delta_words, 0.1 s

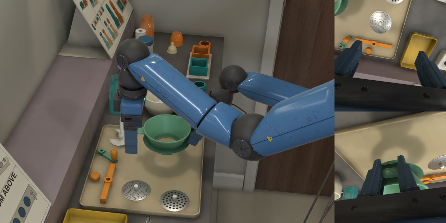R 100 946 1221, -42 91 4, -9 0 -100, 27. L -61 811 1048, 0 100 0, -6 0 -100, 94. Base. Camera 1034, 2 58 82, 100 -3 0

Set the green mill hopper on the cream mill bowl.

R left 1 up 15 away 1 tipaway 0 close 27 L right 0
